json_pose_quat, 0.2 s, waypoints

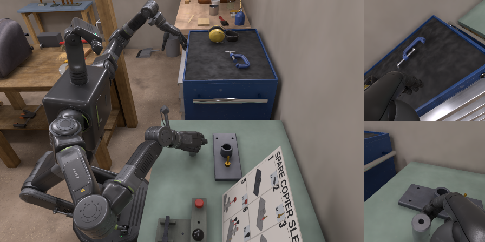R 491 -109 895, 1 57 -82, 100 2 3, 47, tips 15 16 125, 23 77 126, 7 77 125, -10 40 66, -21 39 59. L 392 430 1058, 0 0 -100, -100 0 0, 96, tips 15 12 123, 21 -106 124, 4 -106 125, -13 -107 122, -28 -104 102. Base. Camera 520 -846 1617, -7 77 -64, 100 4 -6
{"right": {"position": [0.491, -0.109, 0.895], "rotation": [0.202, -0.664, -0.686, -0.218], "gripper": 0.047, "thumb": [0.015, 0.016, 0.125], "index": [0.023, 0.077, 0.126], "middle": [0.007, 0.077, 0.125], "ring": [-0.010, 0.040, 0.066], "little": [-0.021, 0.039, 0.059]}, "left": {"position": [0.392, 0.430, 1.058], "rotation": [0.001, 0.707, -0.707, 0.000], "gripper": 0.096, "thumb": [0.015, 0.012, 0.123], "index": [0.021, -0.106, 0.124], "middle": [0.004, -0.106, 0.125], "ring": [-0.013, -0.107, 0.122], "little": [-0.028, -0.104, 0.102]}, "base": [0.000, 0.000, 0.000]}

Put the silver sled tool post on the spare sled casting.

{"right": {"position": [0.491, -0.108, 0.902], "rotation": [0.149, -0.659, -0.720, -0.160], "thumb": [0.016, 0.015, 0.125], "index": [0.024, 0.078, 0.126], "little": [-0.021, 0.040, 0.059]}, "left": {"position": [0.393, 0.430, 1.059]}}
